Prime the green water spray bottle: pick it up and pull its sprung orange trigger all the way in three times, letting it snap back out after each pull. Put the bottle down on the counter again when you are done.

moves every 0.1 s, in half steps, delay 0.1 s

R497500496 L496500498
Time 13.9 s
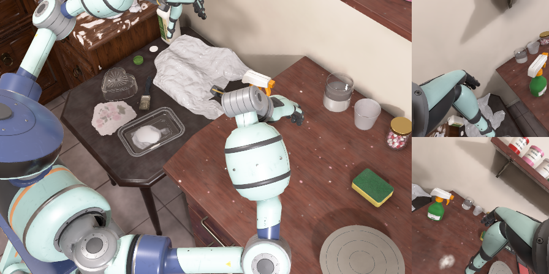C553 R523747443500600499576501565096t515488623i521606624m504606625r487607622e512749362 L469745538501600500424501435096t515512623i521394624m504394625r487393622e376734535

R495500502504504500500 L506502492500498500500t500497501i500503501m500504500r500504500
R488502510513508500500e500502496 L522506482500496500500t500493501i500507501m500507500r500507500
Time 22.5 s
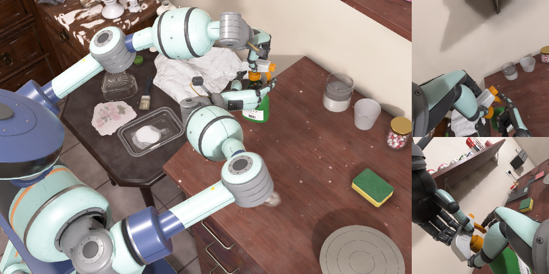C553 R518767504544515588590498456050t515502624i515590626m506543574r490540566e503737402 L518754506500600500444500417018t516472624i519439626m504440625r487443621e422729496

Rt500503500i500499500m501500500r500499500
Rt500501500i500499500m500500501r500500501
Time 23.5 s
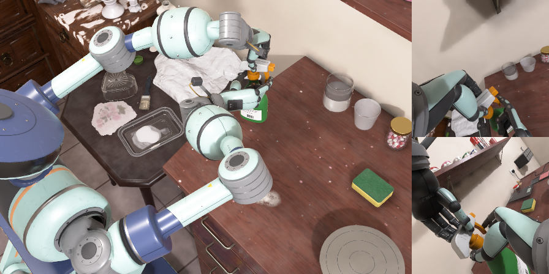C553 R517767504541518590591496459031t516515625i515580625m506544572r490541564e503733401 L518754507500600500444500417018t515472624i519439626m504440625r488442621e422729496

Rt501529493i503471493m500500497r500500497
Ri504472492m500500497
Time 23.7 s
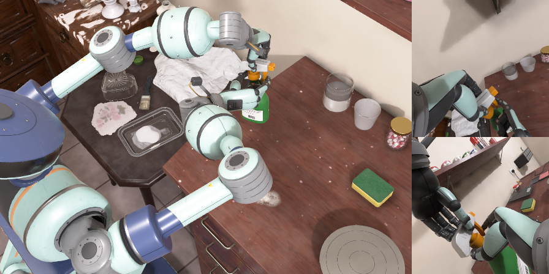C553 R517767504541518590591496459027t516518624i515576625m506544571r490541563e502733402 L518754506500600500444500417018t515472624i519439626m504440625r488442621e422729496

R493496496m500500497r500500497
Ri505471492m500500497
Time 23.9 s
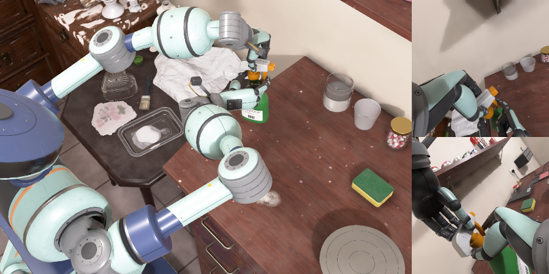C553 R517767504541518590591496459026t516518624i514576625m506544569r490541561e502733402 L518754506500600500444500417018t515472624i519439626m504440625r488442621e422729496

R495496497t501521495i503478495
R498496495t500507499i501492499m500500501r500500501
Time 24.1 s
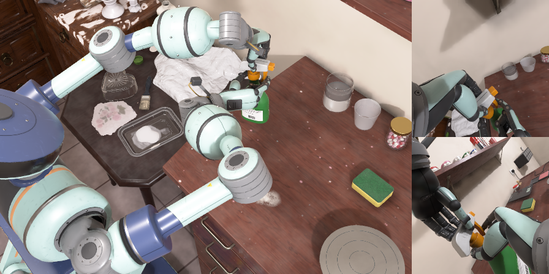C553 R517767504541518590591496459026t516519624i515577625m506544567r490541559e502733402 L518754506500600500444500417018t515472624i519439626m504440625r488442621e422729496

R503496495t500499500i499500500m500500502
R504496493i500501500
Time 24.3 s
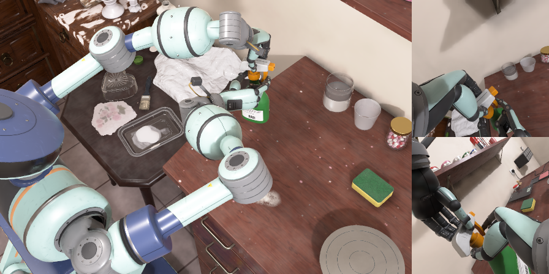C553 R517767504541518590591496459029t516517624i514578625m506544567r490541560e502733402 L518754506500600500444500417018t515472624i519439626m504440625r488442621e422729496

R504496493t500501500
Ri501495500
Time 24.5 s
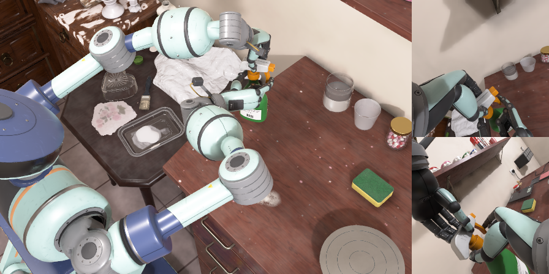C553 R518767504541518590591496459037t516512625i513585625m506544568r490541560e503733401 L518754506500600500444500417018t515472624i519439626m504440625r488442621e422729496

Rt500503500i500496500
Rt501499500i501499500m500500502r500500502
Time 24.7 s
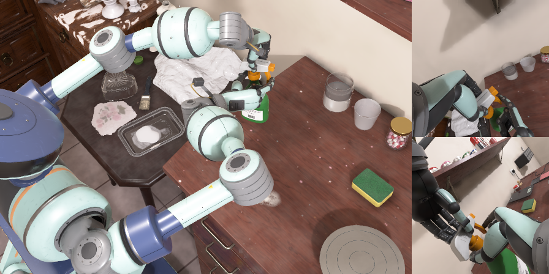C553 R518767504541518590591496459038t515511625i514584625m506544568r490541560e503733400 L518754506500600500444500417018t515472624i519439626m504440625r488442621e422729496

Rt500496500i501503500m500500504r500500504
Rt500495499i501504500m500500504r500500504
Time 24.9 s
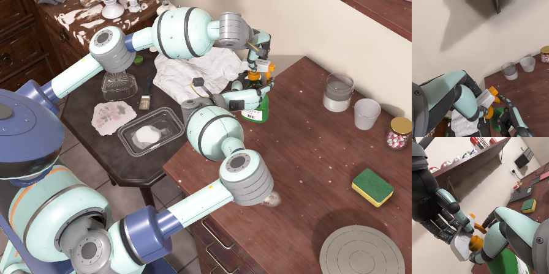C553 R518767504541518590591496459039t515510625i514585625m506544570r490541561e503733400 L518754506500600500444500417018t515472624i519439626m504440625r488442621e422729496

Ri501503500m500500503r500500503
Rt500498500m500500502r500500502
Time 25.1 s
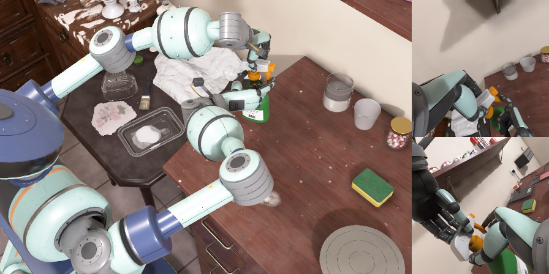C553 R518767504541518590591496459044t515507624i515588625m506543572r490541564e503733400 L518754506500600500444500417018t515472624i519439626m504440625r488442621e422729496

Ri500499500
Rt500501500 Lt502465486m501506498r500505498
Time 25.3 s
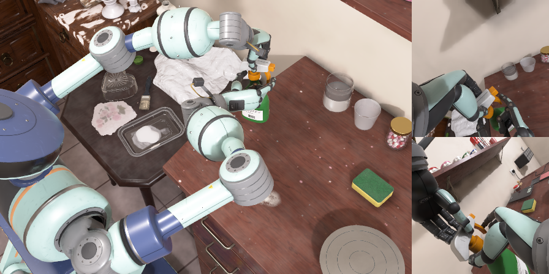C553 R518767504541518590591496459045t515505624i515588625m506543574r490541565e503733400 L518754506500600500444500417018t515472624i519439626m504440625r488442621e422729496

Rt500501500
hold
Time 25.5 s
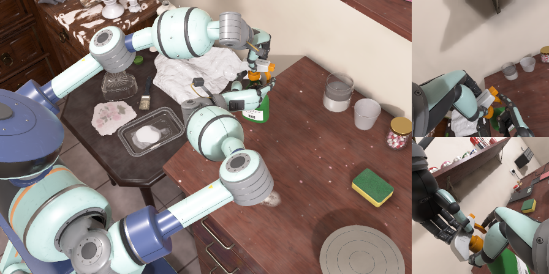C553 R518767504541518590591496459044t515506624i515587625m506543574r490541566e503733400 L518754506500600500444500417018t515472624i519439626m504440625r488442621e422729496

hold
R495496497t500504500i500496500
Rt500507500i500493500
R492496498t500510500i500490500
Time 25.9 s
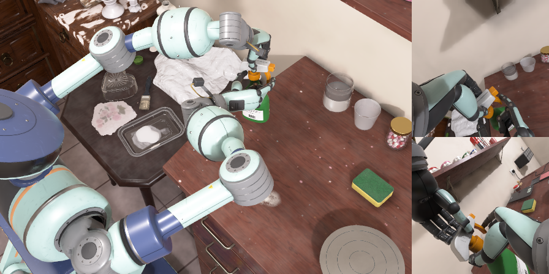C553 R518767504541518590591496459044t515506624i515587625m506543574r490541566e503733400 L518754506500600500444500417018t515473624i519439626m504440625r487442621e422729496

R491498500t500505500i500501500
R489498499t500509500i501490500m500500499r500500499
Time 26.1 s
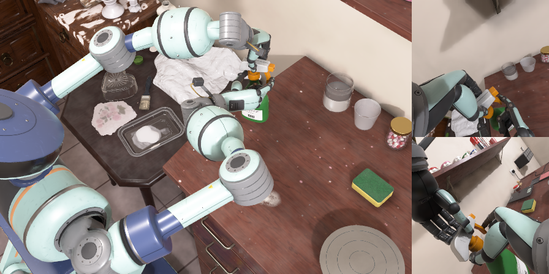C553 R518766503541518590591496459038t515510624i514585625m506543574r490541566e503733400 L518754506500600500444500417018t514473624i519439626m504440625r487442621e422729496

R489498499t501519498i503477498m500500497r500500497
R491498500t501526495i503467494
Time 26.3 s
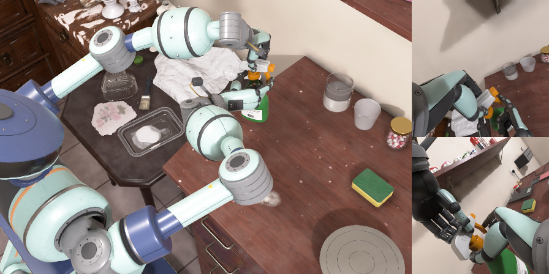C553 R518766504541518590591496459038t515512624i514586625m506543574r490541566e503733401 L518754506500600500444500417018t514473624i519439626m504440625r487442621e422729496

R490496502m500500497r500500497
Rt501528493i503470492m500500497r500500497
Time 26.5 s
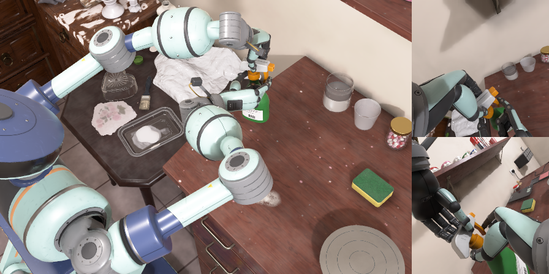C553 R517767504541518590591496459028t516517624i515578625m506544571r490541563e503733401 L518754506500600500444500417018t514473624i519440626m504440625r487442621e422729496

Rm500500497
Rm500500497r500500497
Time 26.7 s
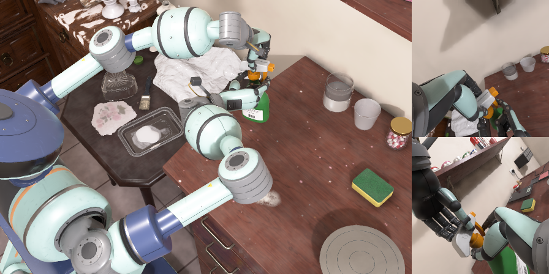C553 R517767504541518590591496459027t516518624i513577625m506544570r490541562e502733402 L518754506500600500444500417018t514473624i519440626m504440625r487442621e422729496

Rm500500497
Rt501521495i504478495
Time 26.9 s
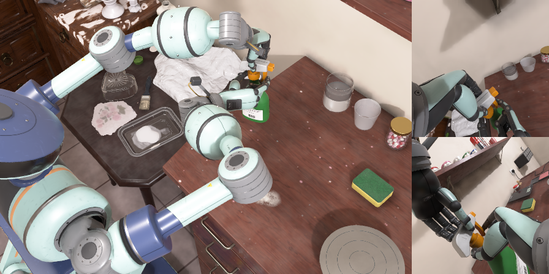C553 R517767504541518590591496459027t516519624i513577625m506544568r490541560e502733402 L518754507500600500444500417018t514473624i519440626m504440625r487442621e422729496

R500496496t500507499i501492499m500500501r500500501
R504496493t500499500i500501500m500500502
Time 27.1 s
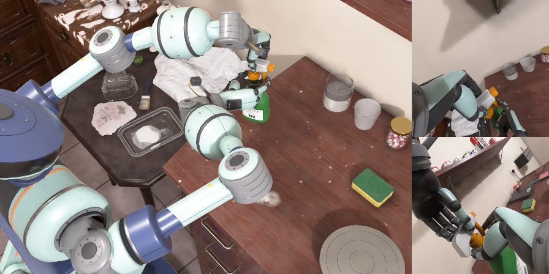C553 R517767504541518590591496459027t516519624i513577625m506544566r490541559e502733402 L518754506500600500444500417018t514473624i519440626m504440625r487442621e422729496

R506496492
R504498493t500502500i500497500
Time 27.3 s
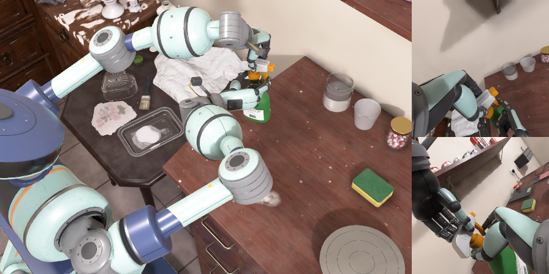C553 R517766504541518590591496459032t515515624i513582625m506544567r490541560e503733401 L518754506500600500444500417018t514473624i519440626m504440625r487442621e422729496

Rt501504500i501495500
Rt501503500i501496500 Lt504465486
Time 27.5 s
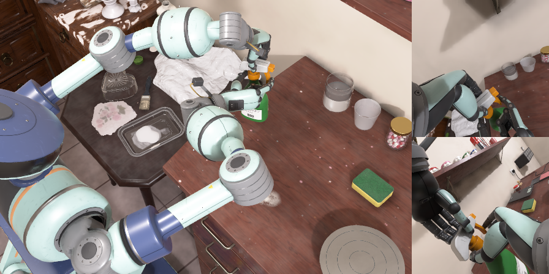C553 R518766503541518590591496460038t515511625i513585625m506544568r490541560e503733400 L518754506500600500444500417018t514473624i519440626m504440625r487442621e422729496

Rt501499500i501500500m500500502r500500502
Rt501495499i502503500m500500504r500500504
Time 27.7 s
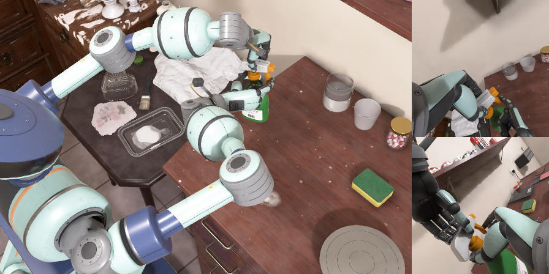C553 R518766503541518590591496460038t515511625i513585625m506544568r490541560e503733400 L518754506500600500444500417018t514473624i519440626m504440625r487442621e422729496

Ri502504500m500500505r500500505
Rt500504500i501495501m500500504
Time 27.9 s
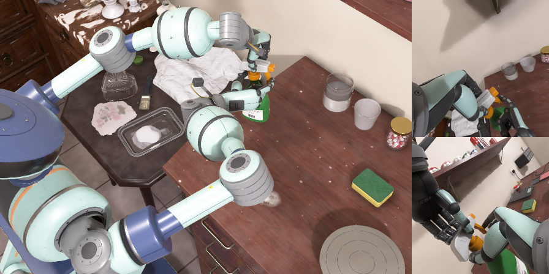C553 R518766503541518590591496459040t515509624i514586625m506543570r490541562e503733400 L518754506500600500444500417018t514473624i519440626m504440625r487442621e422729496

Rt500518499i501482499m500500501r500500501
R494498499t501528496i502471496m500500497r500500497
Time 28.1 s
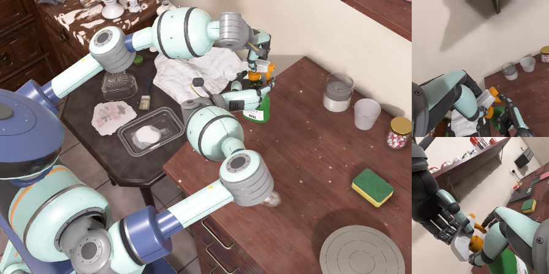C553 R518766503541518590591496459043t516508624i515587625m506543573r490541565e503733400 L518754506500600500444500417018t515473624i519440626m504440625r487442621e422729496

R491498500t502529495i503470495
Rt502530494i503472494m500500497r500500497
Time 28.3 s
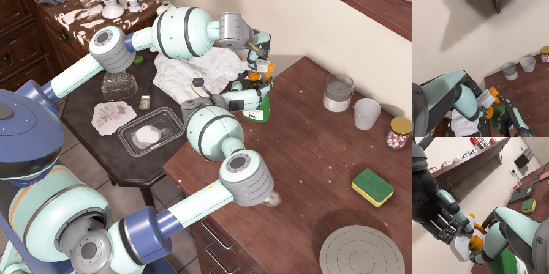C553 R518766503541518590591496459036t516512624i515583625m506543573r490541565e503733400 L518754506500600500444500417018t514473624i519440626m504440625r487442621e422729496

R492496498t502529493i503473493m500500497r500500497
R491496500t502530493m500500497
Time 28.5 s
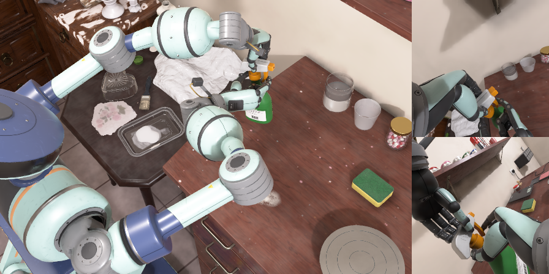C553 R518767504541518590591496459028t516517624i515576625m506544570r490541562e503733401 L518754506500600500444500417018t514473624i520440626m505440625r487442621e422729496

R491496500m500500497r500501497
R491496500i504472493m500500497r500501497
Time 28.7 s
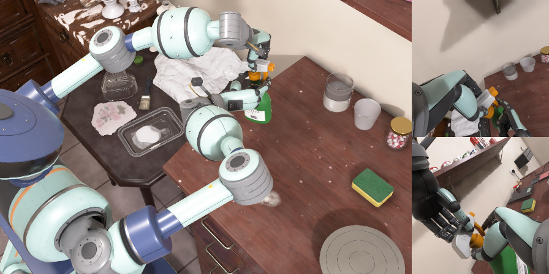C553 R517767504541518590591496459027t515518624i514576625m506544569r490541560e503733401 L518754506500600500444500417018t514473624i520440626m505440625r487442621e422729496

hold
Rt501528492m500500497r500501498
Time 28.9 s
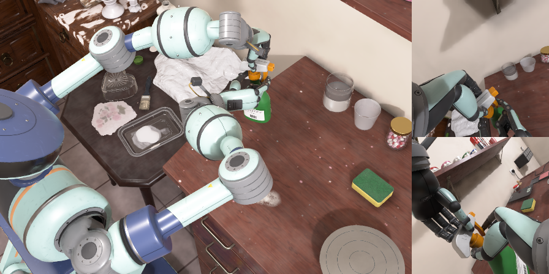C553 R517767504541518590591496459027t516519624i514577625m506544566r490541558e503733401 L518754507500600500444500417018t514473624i520440626m505440625r487442621e422729496

hold
hold
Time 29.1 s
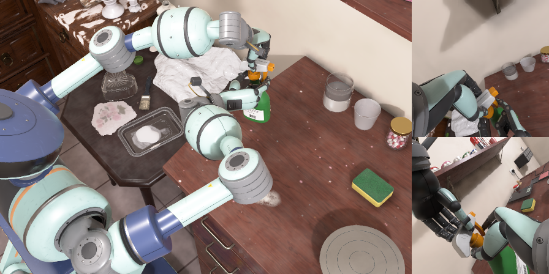C553 R517767504541518590591496459026t516519624i514577625m506544565r490542557e503733401 L518754507500600500444500417018t514473624i519440626m505440625r487442621e422729496

R498496495t500514498i502484498
R503496495t500499500i500499500m500500501r500499501
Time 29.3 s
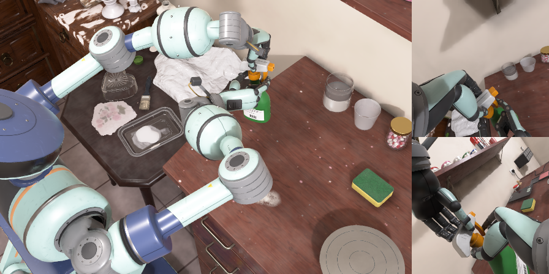C553 R517767504541518590591496459026t516519624i514578625m506544563r490542556e503733402 L518754507500600500444500417018t514473624i519440626m505440625r487442621e422729496

R505496494i501500500
R505498494t501500500i501499500
